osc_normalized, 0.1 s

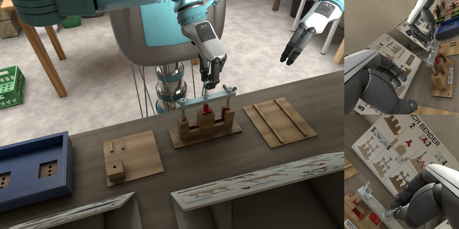R 426 17 198, 0 1 -100, 98 18 1, 0, tips 8 35 122, 20 40 121, 4 57 127. L 404 236 208, 1 -37 -93, -66 69 -28, 40, tips 15 -19 125, 21 -75 126, 4 -74 125. Base. Camera 856 -161 565, -68 12 -72, 24 97 -6

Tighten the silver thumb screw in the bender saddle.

[-0.005, -0.008, -0.006, 0.006, 0.005, 0.274, 1.00, -0.005, -0.019, 0.000, 0.003, 0.014, 0.001, -0.002, 0.019, 0.000, 0.000, 0.000, 0.000, 0.000, 0.000, 0.000, 0.16, 0.000, 0.000, 0.000, 0.000, 0.000, 0.000, 0.000, 0.000, 0.000, 0.000, 0.000, 0.000]
